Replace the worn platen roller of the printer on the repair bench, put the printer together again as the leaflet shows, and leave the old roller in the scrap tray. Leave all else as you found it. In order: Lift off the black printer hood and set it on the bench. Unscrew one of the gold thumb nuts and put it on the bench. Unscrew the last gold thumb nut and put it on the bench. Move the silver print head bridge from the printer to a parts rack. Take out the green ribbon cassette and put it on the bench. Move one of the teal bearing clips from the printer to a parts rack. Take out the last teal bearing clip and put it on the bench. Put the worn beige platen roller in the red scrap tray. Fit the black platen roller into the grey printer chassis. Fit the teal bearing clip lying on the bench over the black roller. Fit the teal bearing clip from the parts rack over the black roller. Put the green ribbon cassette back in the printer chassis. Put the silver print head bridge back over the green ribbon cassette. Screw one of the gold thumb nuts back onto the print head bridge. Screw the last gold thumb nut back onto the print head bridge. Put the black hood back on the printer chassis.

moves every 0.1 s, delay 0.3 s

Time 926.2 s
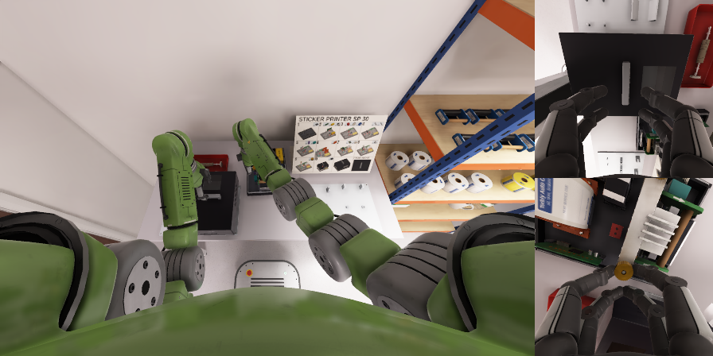C561 R479681362501600501540501408018t518484645i518517645m482503646r482494646e518616295 L436657324499600500499500600046t518531647i518469647m482469646r482531647e449618251 E500560

R502498500500506500500
R503498500500504500500
R503498500500504500500
R503498500501504499500
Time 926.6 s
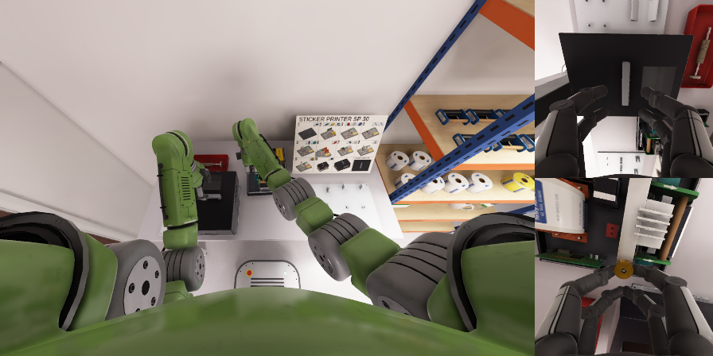C561 R479681362501600501526501403017t518484645i518517645m482503646r482494646e519616295 L436657324499600500499500600046t518531647i518469647m482469646r482531647e450618250 E500560

R503498500501504499500
R503498500500504500500
R503498500500504500500
R503498500500504500500
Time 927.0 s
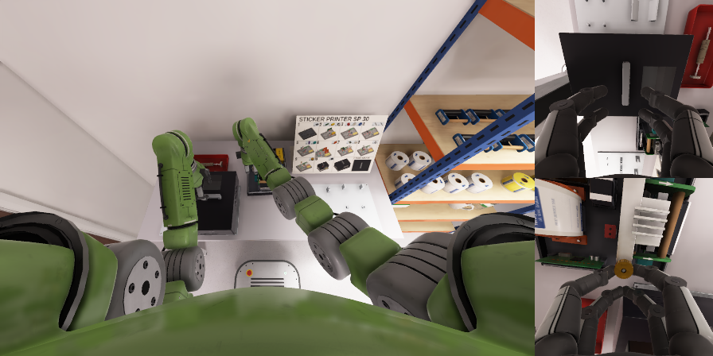C561 R479681363501600501521501402017t518484645i518517645m482503646r482494646e518615296 L436657324499600500499500600046t518531647i518469647m482469646r482531647e450618251 E500560

R503498500501504500500
R503498500501504500500
R503498500501504499500
R503498500500504499500
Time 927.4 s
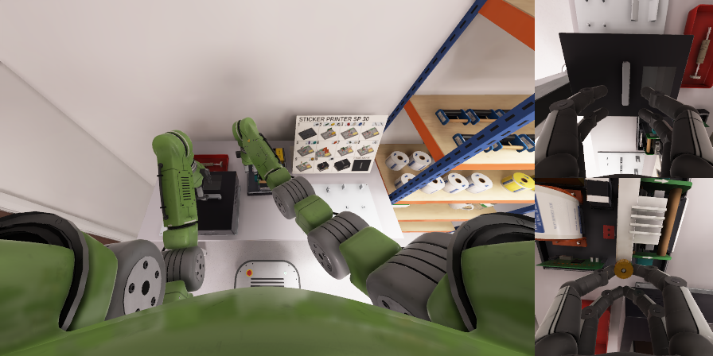C561 R479681363501600501516501401017t518484645i518517645m482503646r482494646e518615296 L436657324499600500499500600046t518531647i518469647m482469646r482531647e450618251 E500560

R503498500500505500500
R503498500500505500500
R503498500500504500500
R503498500501504500500
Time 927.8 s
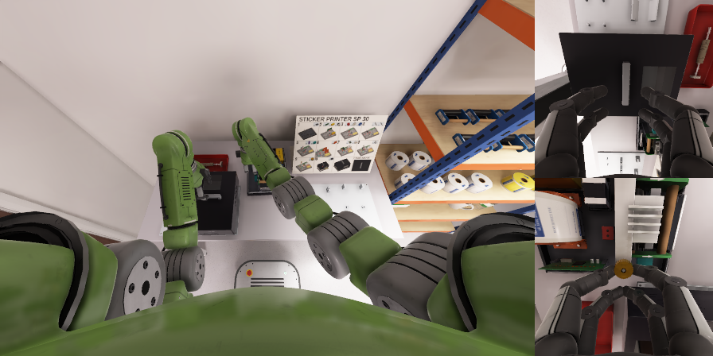C561 R479681363501600501511501401017t517484645i518517645m482503646r482494646e518615297 L436657324499600500499500600046t518531647i518469647m482469646r482531647e450618251 E500560

R504498500501505500500
R504499500500507499500
R503499500500510499500
R504498500500511500500
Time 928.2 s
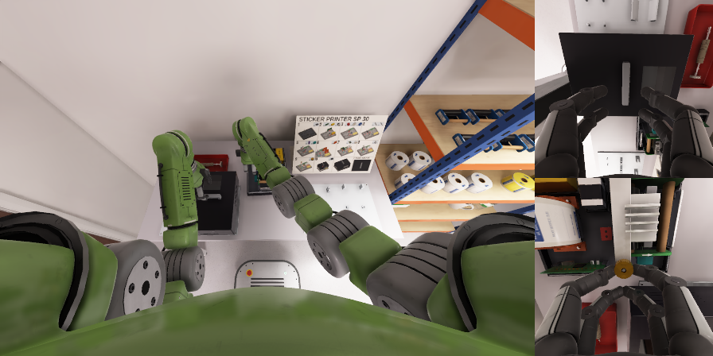C561 R479681364501600501505501400016t517484645i518517645m482503646r482494646e518615297 L436657324499600500499500600046t518531647i518469647m482469646r482531647e450618251 E500560

R504498501500512500500
R504498500500512500500
R504498500501512500500
R504498500501509500500
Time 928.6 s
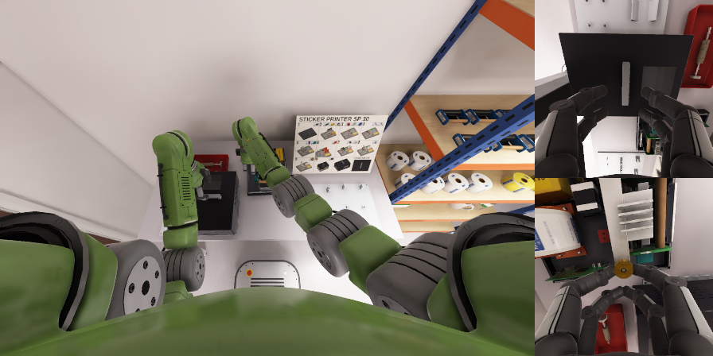C561 R479681364501600501494501400016t517484645i518517645m482503646r482494646e518615297 L437657324499600500499500600046t518531647i518469647m482469646r482531647e450618250 E500560

R504498499500506500500i499459474
R504498499500505499500i499459474
R504498499500505499500i499459474
R504498498500504500500i498459474
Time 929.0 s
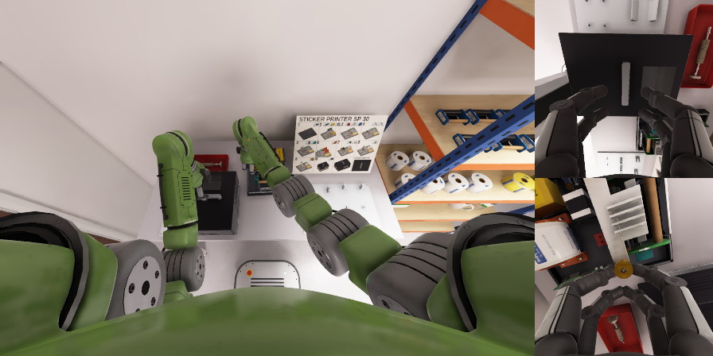C561 R479681365501600501479501402016t517484645i518517645m482503646r482494646e518615297 L437657324499600500499500600046t518531647i518469647m482469646r482531647e450618250 E500560

R504498498500504500500i498459474
Ri498459474
Ri498459474
Ri498459474
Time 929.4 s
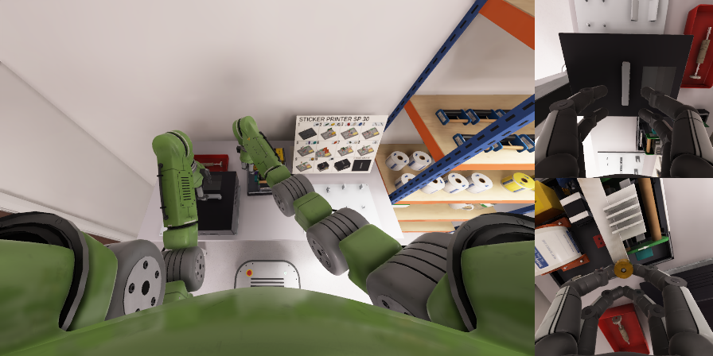C561 R479681365501600501474501403016t517484645i518517645m482503646r482494646e518615297 L437657324499600500499500600046t518531647i518469647m482469646r482531647e450618250 E500560

Ri498459474
R502499498500500500500i498459474 L501496498
Ri498459474
R502498498i498459474
Ri498459474
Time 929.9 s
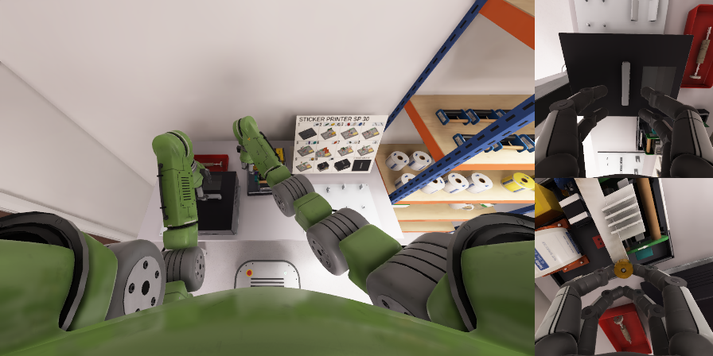C561 R479681365501600501472501404016t517484645i518517645m482503646r482494646e518615297 L437657323499600500499500600046t518531647i518469647m482469646r482531647e450618250 E500560

Rt501526487i498464479m500462472r500536475
Rt501511496i499483494m500482491r500517492
Rt500499500i500500501m500500501r500500501
Rt500499500i500501500m500501500r500499500
Rt500499499i500501499m500501499r500499499
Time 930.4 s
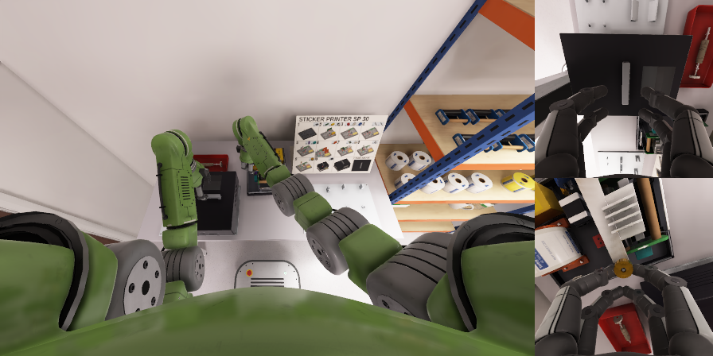C561 R478681365501600501473501404017t517484645i518517645m482503646r482494646e518614298 L436656324499600500499500600046t518531647i518469647m482469646r482531647e450618250 E500560

Rt500499499i500501499m500501498r500499498
Rt500497499i500504499m500504499r500496499
Rt501489501i500512501m500515500r500484501
Ri500510501m500520500r500484501
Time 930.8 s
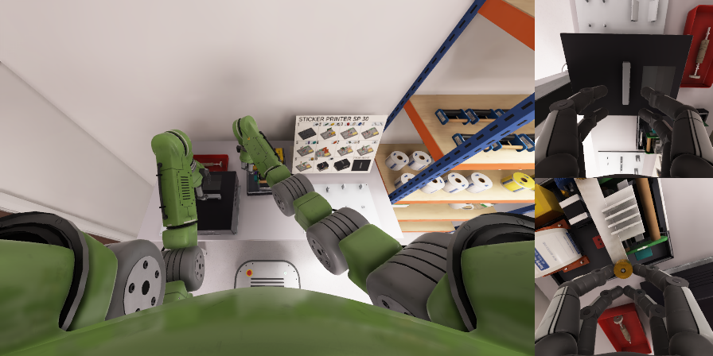C561 R479681366501600501472501404022t517481646i518519646m482506647r482491646e518614298 L436656324499600500499500600046t518531647i518469647m482469646r482531647e449618251 E500560

Rt501494501i500506501
Rt500501500i500500501m500509500r500494500
Rt500503500i500497500
hold
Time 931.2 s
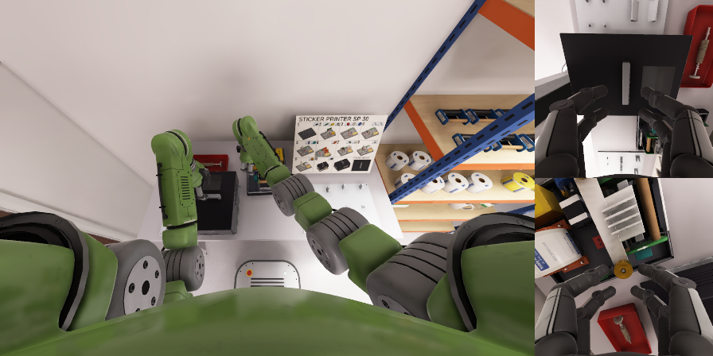C561 R479681365501600501472501404042t518471646i518529646m482521646r482478647e517614298 L436656324499600500499500600046t518531647i518469647m482469646r482531647e449618251 E500560

R502498499
R503495499500501500500
R503493498
R502493498
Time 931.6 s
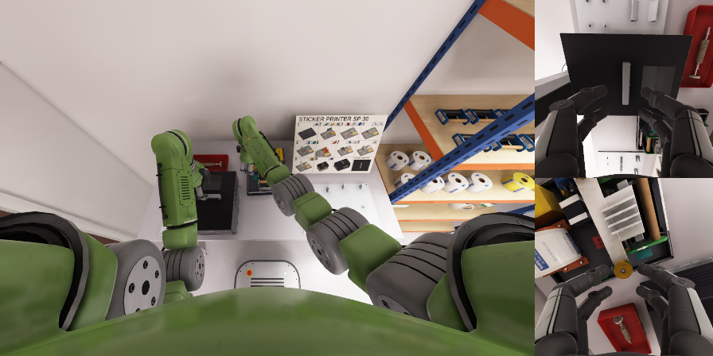C561 R479681365501600501472501404037t518473646i518527646m482526646r482474647e517614298 L436656324499600500499500600046t518531647i518469647m482469646r482531647e449618251 E500560

R501493499
R501493499
R501493499
R501493498
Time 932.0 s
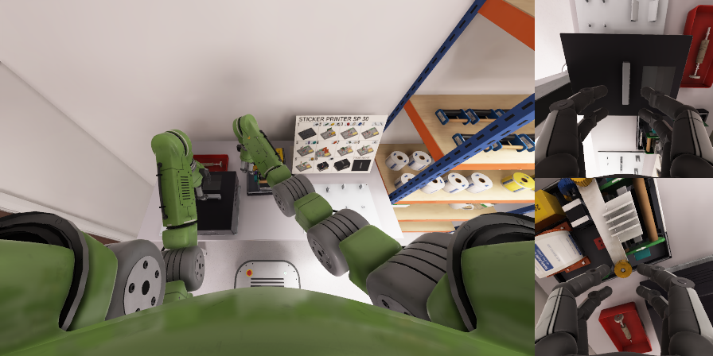C561 R479679365501600501471501404037t518473646i518526646m482526646r482474647e518614298 L436656324499600500499500600046t518531647i518469647m482469646r482531647e449618251 E500560

R500492499
R501493499
R501493499
R501493499
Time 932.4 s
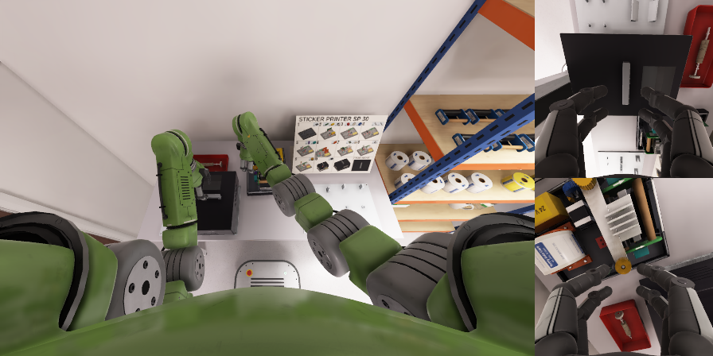C561 R479676365501600501471501404037t518473646i518526646m482526646r482474647e518614298 L436656324499600500499500600046t518531647i518469647m482469646r482531647e449618251 E500560

R501493499
R501493499
R501493499
R501494499
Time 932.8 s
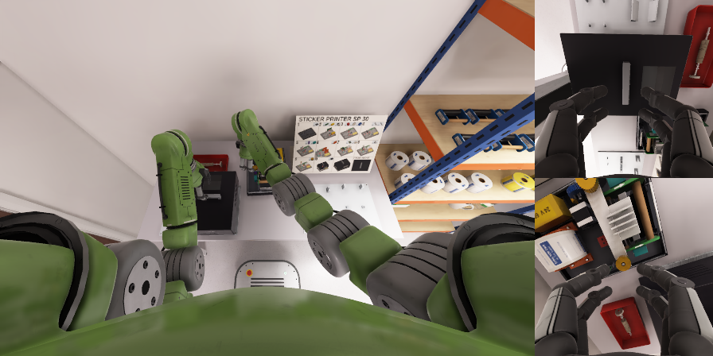C561 R479673365501600501472501404037t518473646i518526646m482526646r482474647e518613298 L436656324499600500499500600046t518531647i518469647m482469646r482531647e449618251 E500560

R501496499
hold
hold
R501499498
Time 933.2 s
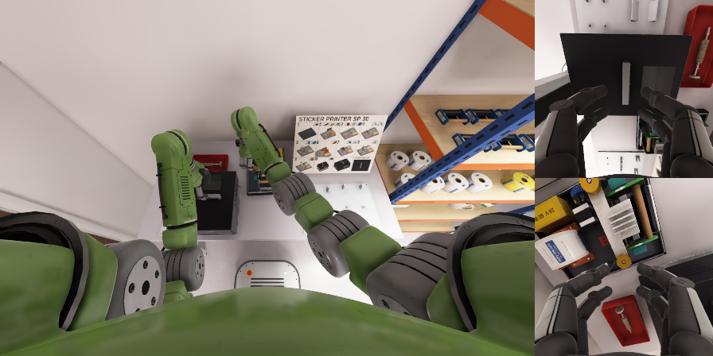C561 R479671366501600501472501404037t518473646i518526646m482526646r482474647e518613298 L436656324499600500499500600046t518531647i518469647m482469646r482531647e449618251 E500560

R502498498t500498500i500502500m500502500r500498500
R509495492500501500500t500492500i500508500m500508500r500492500
R519490485500502500500t500487500i500513500m500513500r500487500
R526486480500503500500t500484500i500517500m500517500r500483500
R527484479500503500500t500483500i500518500m500518500r500482500
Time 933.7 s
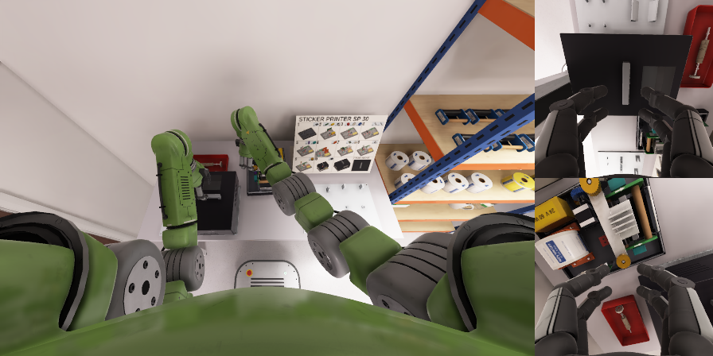C561 R479671365501600501472501404039t518472646i518527646m482527646r482473647e518613298 L436656324499600500499500600046t518531647i518469647m482469646r482531647e449618251 E500560

R528489478500504502500t500485500i500516500m500516500r500484500
R530495479501504504500
R531499479502503505500
R531499480502503506500
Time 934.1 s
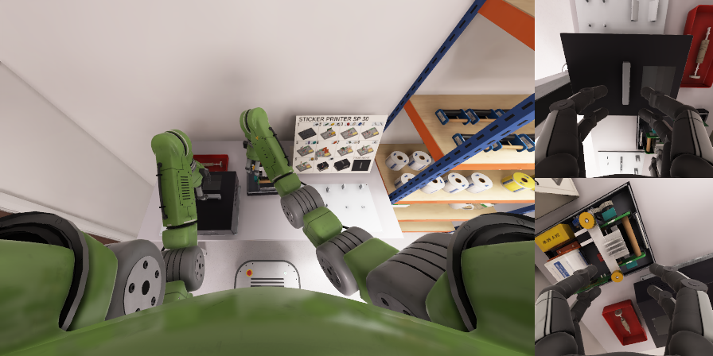C561 R489665358500600502468502405078t518452647i518547647m482547647r482453647e524618291 L436656324499600500499500600046t518531647i518469647m482469646r482531647e449618251 E500560

R531499480502504506500
R531500481502504506500
R530500480502503506500
R530500480502503506500
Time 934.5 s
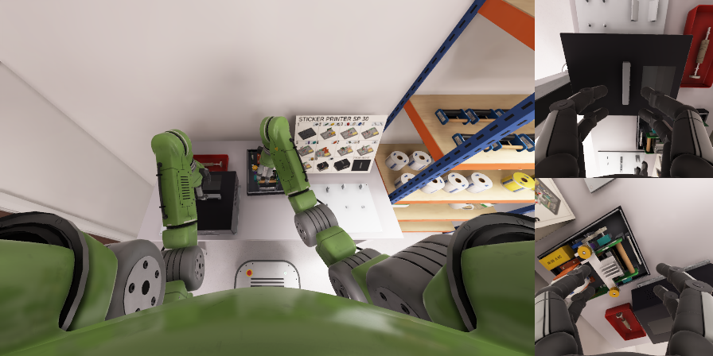C561 R501664350492600505463502407092t518446646i518554647m482554647r482446647e533626280 L436656324499600500499500600046t518531647i518469647m482469646r482531647e449618251 E500560

R531500480502503506500
R531501481502503506500
R531503481503503506500
R530505480503503507500
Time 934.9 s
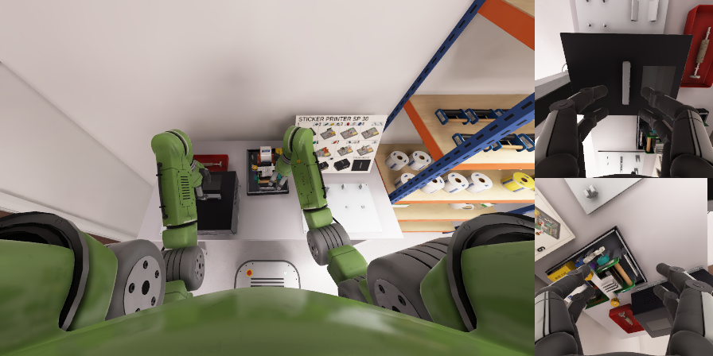C561 R513664343484598509458501409092t518446646i518554647m482554647r482446647e542631269 L436656324499600500499500600046t518531647i518469647m482469646r482531647e449618251 E500560

R529508479503503507500
R528510479503502507500
R526512478504501507500
R525512478504501507500
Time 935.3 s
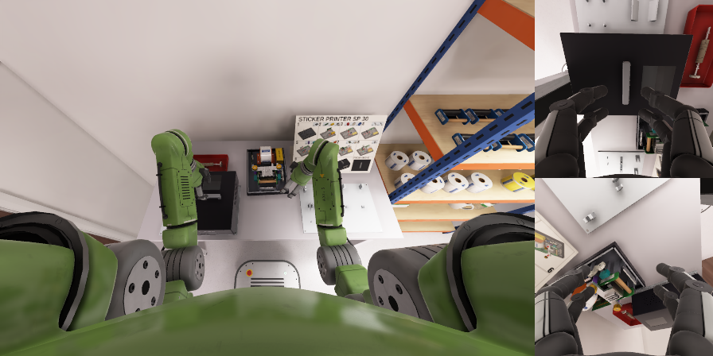C561 R525666335474596514454501411092t518446646i518554647m482554647r482446647e548635257 L436656324499600500499500600046t518531647i518469647m482469646r482531647e449618251 E500560

R525512478504501506500
R525511479504502506500
R518507485503501505500
hold
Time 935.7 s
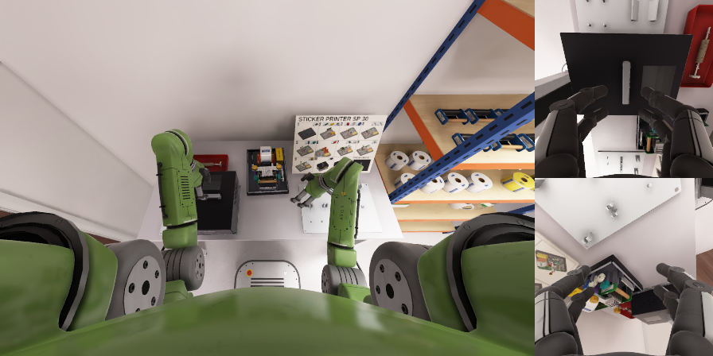C560 R536670327465591520452501412092t518446646i518554647m482554647r482446647e549638244 L436656324499600500499500600046t518531647i518469647m482469646r482531647e449618251 E500560

R501500499500500500500
hold
L500501499t500501500i500499500m500499500r500501500
L500508499
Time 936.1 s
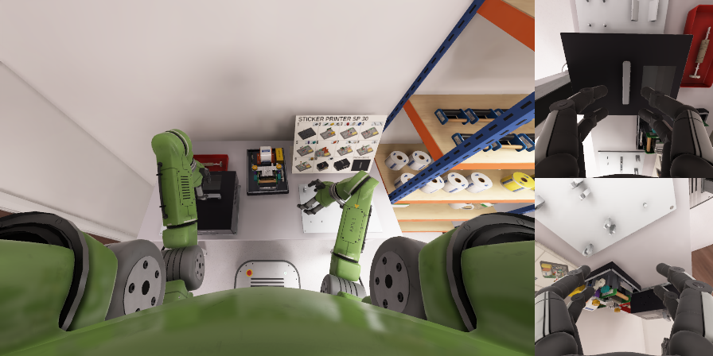C560 R542673323460588523451501413092t518446646i518554647m482554647r482446647e547639237 L436656324499600500499500600046t518531647i518469647m482469646r482531647e449618252 E500560

L500520500t500501500e500508498
L499525500i500499500
L499523500
L499521501
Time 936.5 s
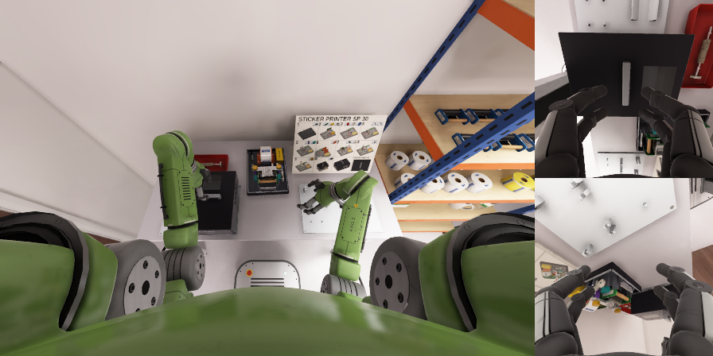C560 R542673323460589523451501413092t518446646i518554647m482554647r482446647e548639237 L436659324499600499499501600047t518532647i518468647m482468646r482532647e449619251 E500560

L499520501
L499513500
L500505499
hold
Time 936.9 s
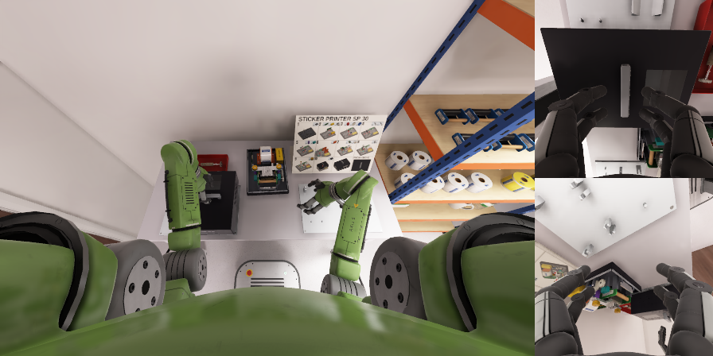C560 R542673323460589523451501413092t518446646i518554647m482554647r482446647e548639237 L436668325499600499499501600048t518532647i518468647m482468646r482532647e449623251 E500560

hold
hold
hold
L499500500
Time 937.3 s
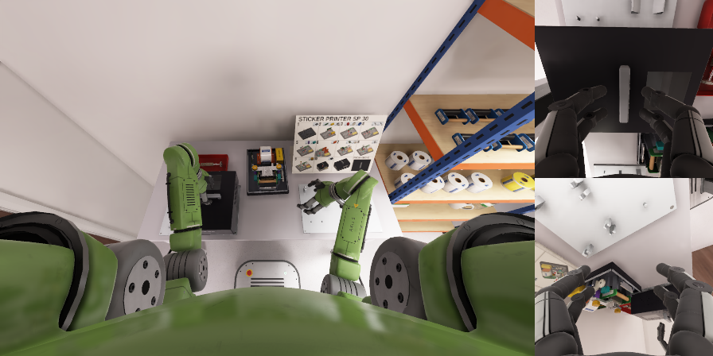C560 R542673323460589523451501413092t518446646i518554647m482554647r482446647e548639237 L435671325499600500499500600048t518532647i518468647m482468646r482532647e449625251 E500560

hold
hold
hold
L500501499
L500503499
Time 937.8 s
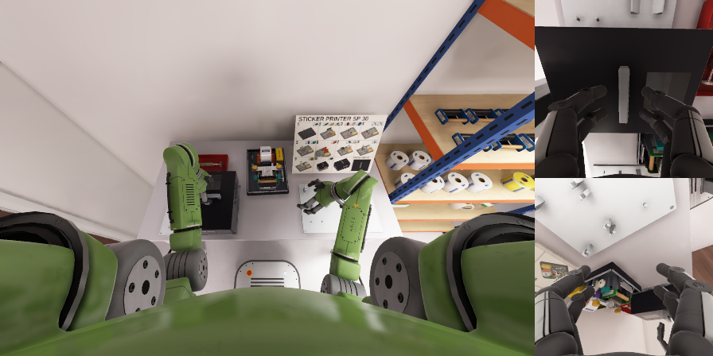C561 R542673323460589523451501413092t518446646i518554647m482554647r482446647e548639237 L435671325499600500499500600048t518532647i518468647m482468646r482532647e449625251 E500560

L500504499
L500504499
L500504499
L501505499
L501505499
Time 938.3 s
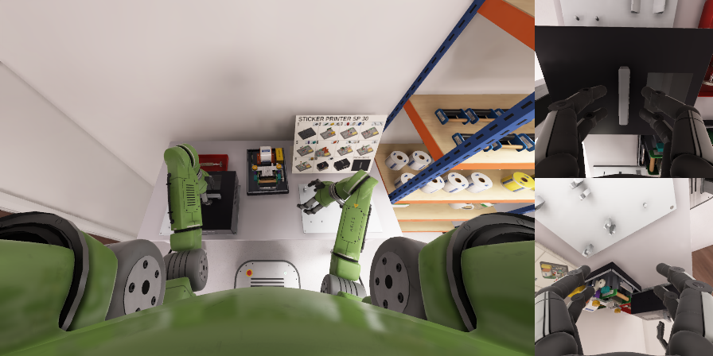C560 R542673323460589523451501413092t518446646i518554647m482554647r482446647e548639237 L435672325499600499499501600048t518532647i518468647m482468646r482532647e449625251 E500560

L500504499
L500503499
L500504499
L500504499
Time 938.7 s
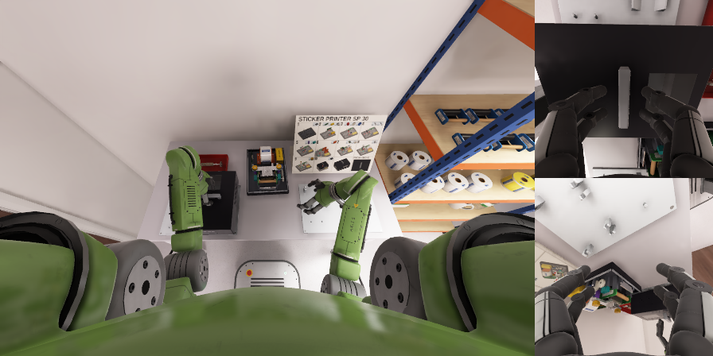C560 R542673323460589523451501413092t518446646i518554647m482554647r482446647e548639237 L435674325499600499499501600048t518532647i518468647m482468646r482532647e449626250 E500560

L500504499
L500505498
L500505498
L500504498
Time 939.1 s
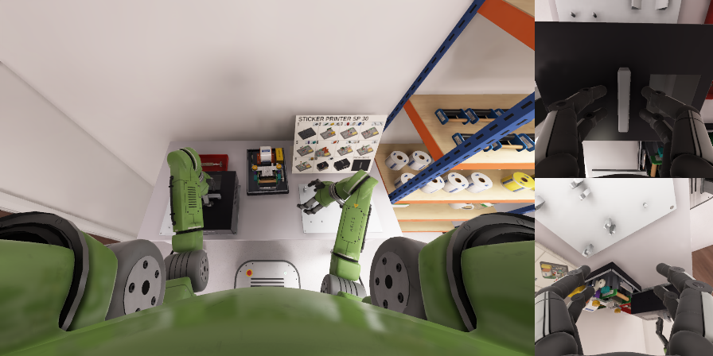C560 R542673323460589523451501413092t518446646i518554647m482554647r482446647e548639237 L435676325499600499499500600048t518532647i518468647m482468646r482532647e449627250 E500560

hold
hold
L501498499
L501496499
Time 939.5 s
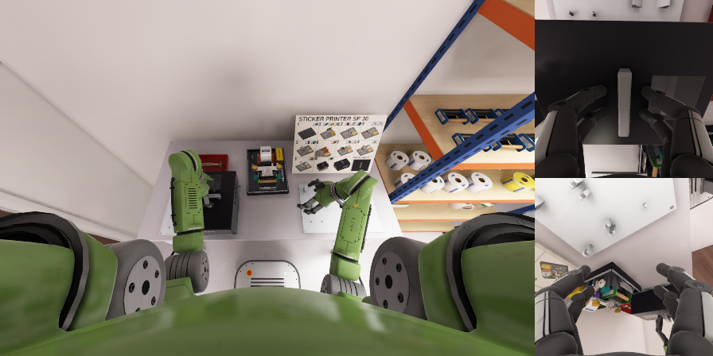C560 R542673323460589523451501413092t518446646i518554647m482554647r482446647e548639237 L435678325499600500499500600048t518532647i518468647m482468646r482532647e449628250 E500560

L501495499
L500495499
hold
hold
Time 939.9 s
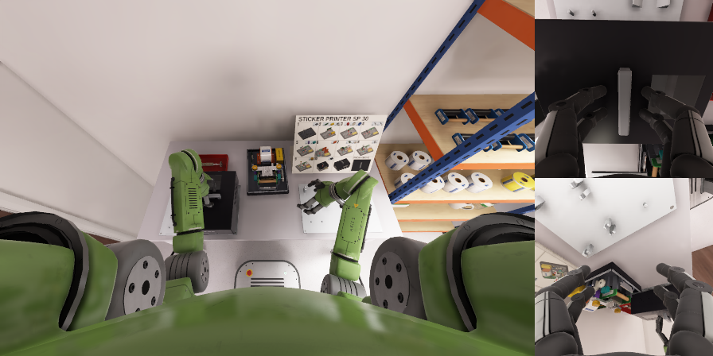C560 R542673323460589523451501413092t518446646i518554647m482554647r482446647e548639237 L436678325499600500499500600048t518532647i518468647m482468646r482532647e449628250 E500560

hold
Lt500495500i500505500m500505500r500495500
hold
Lt500495500i500505500m500505500r500495500
Lt500495500i500505500m500505500r500495500
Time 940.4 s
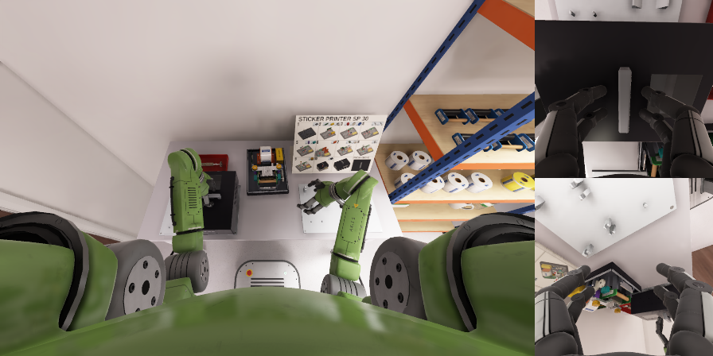C560 R542673323460589523451501413092t518446646i518554647m482554647r482446647e548639237 L435677325499600500498500600048t518532647i518468647m482468646r482532647e449627250 E500560

Lt500495500i500505500m500505500r500495500
Lt500495500i500505500m500505500r500495500
Lt500495500i500505500m500505500r500495500
Lt500495500i500505500m500505500r500495500
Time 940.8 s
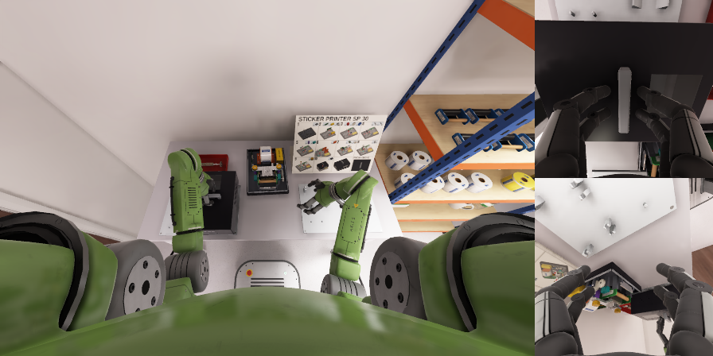C560 R542673323460589523451501413092t518446646i518554647m482554647r482446647e548639237 L435677325499600500499500600034t518525647i518474647m482475646r482525647e449627250 E500560

Lt500495500i500505500m500505500r500495500
Lt500495500i500505500m500505500r500495500
Lt500495500i500505500m500505500r500495500
Lt500495500i500505500m500505500r500495500
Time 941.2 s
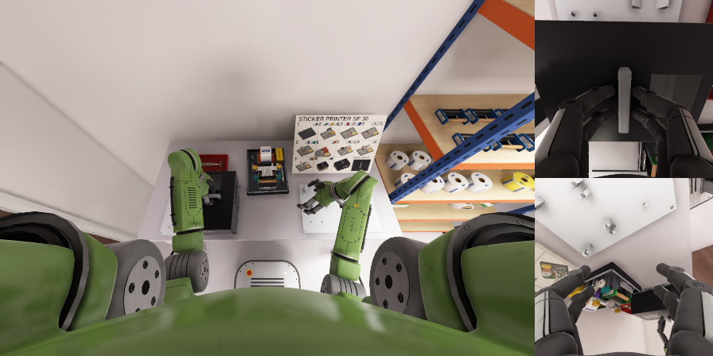C560 R542673323460589523451501413092t518446646i518554647m482554647r482446647e548639237 L435677325499600500499500600022t518518647i518480647m482480646r482520647e449627250 E500560

Lt500501500i500505500m500505500r500495500
Lt500498499i500502499m500501499r500498499
Lt500486493i500519491m500518491r500481491
Lt500474486i500534480m500533480r500465479
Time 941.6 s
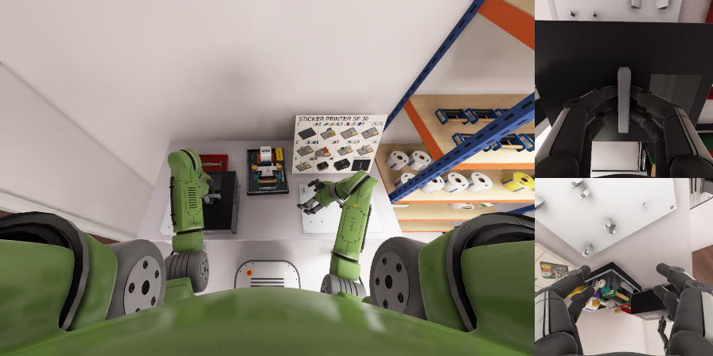C561 R542673323460589523451501413092t518446646i518554647m482554647r482446647e548639237 L435677325499600500499500600013t518514647i518485647m482485647r482515647e449627250 E500560

Lt500467480i500542470m500542471r500457469
hold
Lt500469481i500542471r500459471
hold
hold
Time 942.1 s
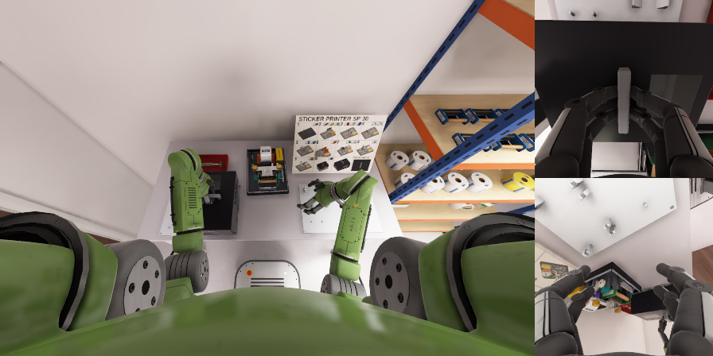C561 R542673323460589523451501413092t518446646i518554647m482554647r482446647e548639237 L435677325499600499499501600009t518512646i518487646m482487645r482512646e449627250 E500560

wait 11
L501497499
hold
hold
L500498499
hold
hold
L500496499
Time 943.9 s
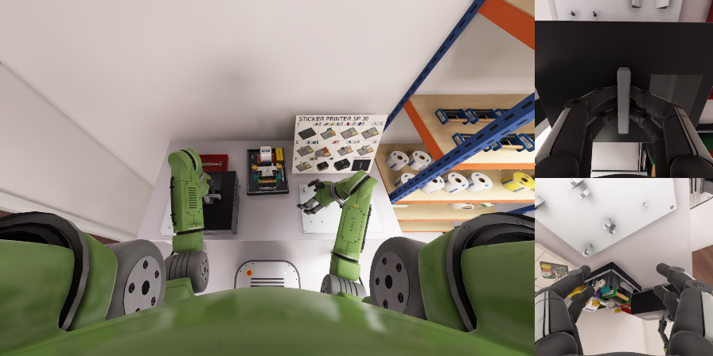C561 R542673322460589523451501413092t518446646i518554647m482554647r482446647e548639237 L436677325499600500499500600009t519512646i518487646m482487645r482512646e449627250 E500560

L500494499
L501493499
L501493499
L501492499
L500490498
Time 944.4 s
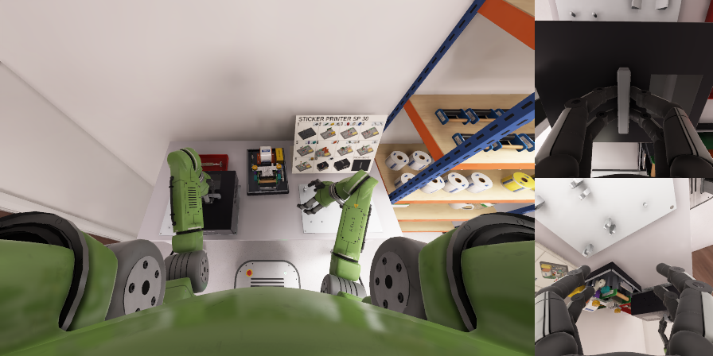C561 R542673322460589523451501413092t518446646i518554647m482554647r482446647e548639237 L436676325499600500499500600009t519512646i518487646m482487645r482512646e449627250 E500560

L500491498
L500491498
L500492498
L500492499
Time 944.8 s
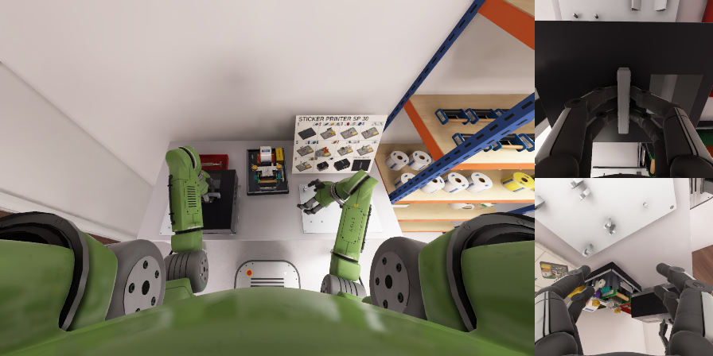C561 R542673322460589523451501413092t518446646i518554647m482554647r482446647e548639237 L436673325499600500498500600009t519512646i518487646m482487645r482512646e449626250 E500560

L500493499
L500492499
L500492499
L500492499
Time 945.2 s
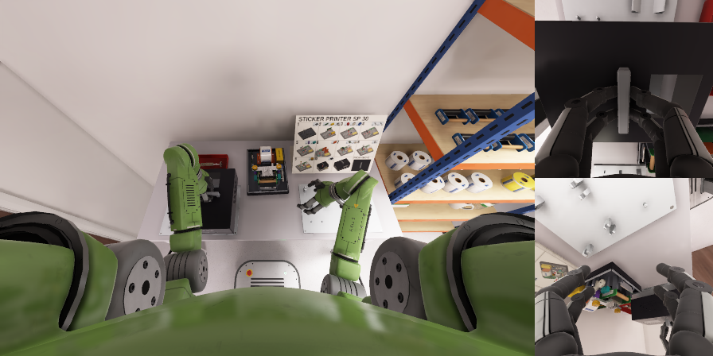C561 R542673322460589523451501413092t518446646i518554647m482554647r482446647e548639237 L436671325499600500498500600009t519512646i518487646m482487645r482513646e449625250 E500560

L500492499
L500492499
L500491499
L501492499
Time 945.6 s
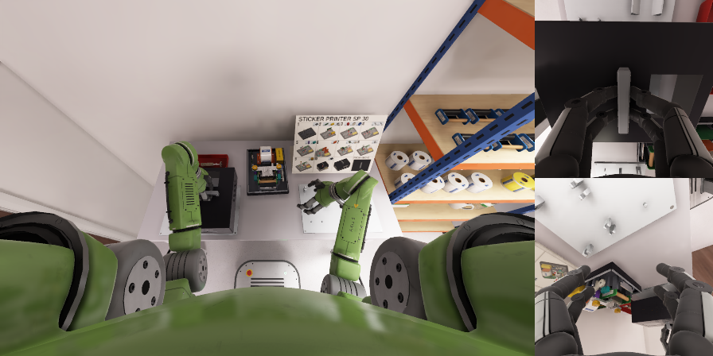C561 R542673322460589523451501413092t518446646i518554647m482554647r482446647e548639237 L436668325499600500499500600009t519512646i518487646m482487645r482512646e449624250 E500560

L501492499
L500492499
L500491499
hold
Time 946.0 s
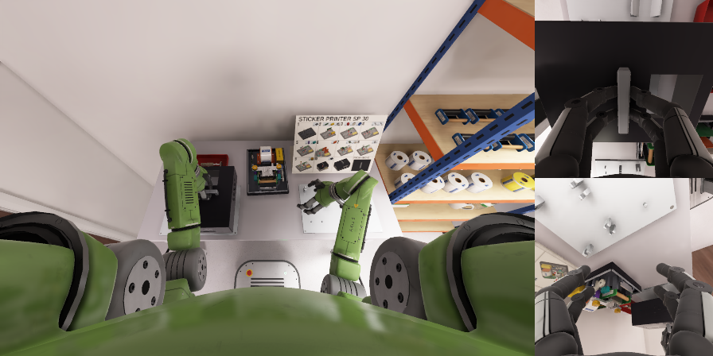C561 R542673322460589523451501413092t518446646i518554647m482554647r482446647e548639237 L436666325499600500498500600009t519512646i518487646m482487645r482512646e449622251 E500560

L501496499
hold
hold
hold
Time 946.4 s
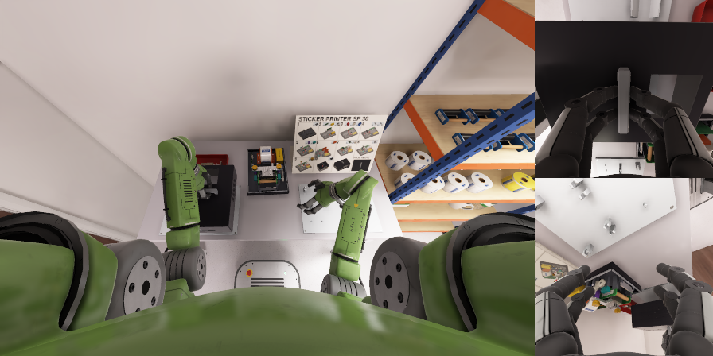C561 R542673322460589523451501413092t518446646i518554647m482554647r482446647e548639237 L436664325499600500498500600009t519512646i518487646m482487645r482512646e449621251 E500560

hold
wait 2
L500499499
hold
hold
